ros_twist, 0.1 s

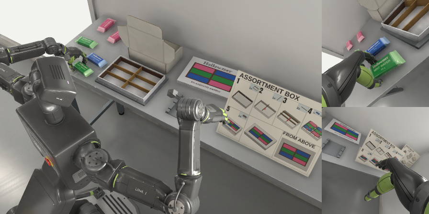R 407 -368 299, 0 0 -100, 100 0 0, 96, tips 15 -12 123, 21 106 124, 4 106 125, -13 107 122, -28 104 102. L 366 504 16, 1 0 -100, -100 -7 -1, 54, tips 14 -12 124, 24 -81 125, 6 -82 125, -10 -40 66, -21 -39 60. Base. Camera -198 -866 1329, 40 50 -76, 75 -66 -3

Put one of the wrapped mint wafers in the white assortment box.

right_twist: {linear: {x: 0.000, y: 0.000, z: 0.000}, angular: {x: 0.00, y: 0.00, z: 0.00}}
right_gripper: {position: 0.096}
right_thumb: {thumb_x: 0.000, thumb_y: 0.000, thumb_z: 0.000}
right_index: {index_x: 0.000, index_y: 0.000, index_z: 0.000}
right_middle: {middle_x: 0.000, middle_y: 0.000, middle_z: 0.000}
right_ring: {ring_x: 0.000, ring_y: 0.000, ring_z: 0.000}
right_little: {little_x: 0.000, little_y: 0.000, little_z: 0.000}
left_twist: {linear: {x: -0.010, y: -0.001, z: 0.005}, angular: {x: 0.00, y: 0.00, z: 0.00}}
left_gripper: {position: 0.052}
left_thumb: {thumb_x: 0.005, thumb_y: -0.025, thumb_z: 0.000}
left_index: {index_x: -0.005, index_y: 0.024, index_z: -0.005}
left_middle: {middle_x: 0.000, middle_y: 0.025, middle_z: 0.000}
left_ring: {ring_x: 0.000, ring_y: 0.000, ring_z: 0.000}
left_little: {little_x: 0.000, little_y: 0.000, little_z: 0.000}
cmd_vel: {linear: {x: 0.000, y: 0.000}, angular: {z: 0.00}}
